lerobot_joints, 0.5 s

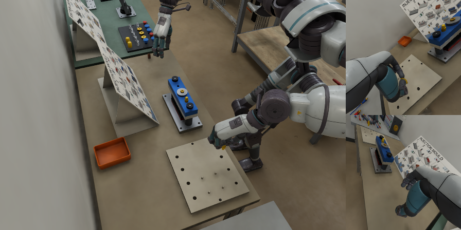R joints 107 61 -78 126 80 -58 11, 611 -123 140, 1 0 -100, 58 81 1, 67, tips 21 14 153, 33 102 155, 9 102 154. L joints 94 108 -75 136 68 -47 36, 483 477 119, 0 1 -100, -100 5 0, 0, tips 24 -44 133, 27 -70 136, 9 -55 79. Torso joints 427. Base. Camera 756 941 885, -12 -64 -76, -98 18 0
{"right_j1.pos": 106.8, "right_j2.pos": 60.5, "right_j3.pos": -77.8, "right_j4.pos": 125.6, "right_j5.pos": 79.6, "right_j6.pos": -58.5, "right_j7.pos": 11.4, "right_grip.pos": 57, "right_thumb_x.pos": 21.2, "right_thumb_y.pos": 14.1, "right_thumb_z.pos": 153.1, "right_index_x.pos": 33.5, "right_index_y.pos": 101.5, "right_index_z.pos": 154.9, "right_middle_x.pos": 8.8, "right_middle_y.pos": 102.1, "right_middle_z.pos": 154.2, "left_j1.pos": 94.5, "left_j2.pos": 108.5, "left_j3.pos": -75.4, "left_j4.pos": 136.0, "left_j5.pos": 67.8, "left_j6.pos": -47.3, "left_j7.pos": 35.6, "left_grip.pos": 0, "left_thumb_x.pos": 23.9, "left_thumb_y.pos": -43.5, "left_thumb_z.pos": 133.0, "left_index_x.pos": 27.2, "left_index_y.pos": -69.6, "left_index_z.pos": 135.6, "left_middle_x.pos": 8.7, "left_middle_y.pos": -55.4, "left_middle_z.pos": 79.1, "t1.pos": 427.3, "forward.pos": 0.0, "left.pos": 0.0, "turn_left.pos": 0.0}

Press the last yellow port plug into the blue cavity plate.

{"right_j1.pos": 106.8, "right_j2.pos": 60.6, "right_j3.pos": -77.8, "right_j4.pos": 125.6, "right_j5.pos": 79.6, "right_j6.pos": -58.4, "right_j7.pos": 11.3, "right_grip.pos": 57, "right_thumb_x.pos": 21.3, "right_thumb_y.pos": 13.7, "right_thumb_z.pos": 153.2, "right_index_x.pos": 33.3, "right_index_y.pos": 101.0, "right_index_z.pos": 154.9, "right_middle_x.pos": 8.8, "right_middle_y.pos": 102.3, "right_middle_z.pos": 154.2, "left_j1.pos": 96.8, "left_j2.pos": 93.8, "left_j3.pos": -67.9, "left_j4.pos": 140.5, "left_j5.pos": 66.1, "left_j6.pos": -60.7, "left_j7.pos": 44.4, "left_grip.pos": 0, "left_thumb_x.pos": 24.9, "left_thumb_y.pos": -53.7, "left_thumb_z.pos": 129.0, "left_index_x.pos": 29.2, "left_index_y.pos": -58.5, "left_index_z.pos": 129.5, "left_middle_x.pos": 8.8, "left_middle_y.pos": -55.4, "left_middle_z.pos": 79.0, "t1.pos": 427.5, "forward.pos": 0.1, "left.pos": -0.1, "turn_left.pos": 0.0}
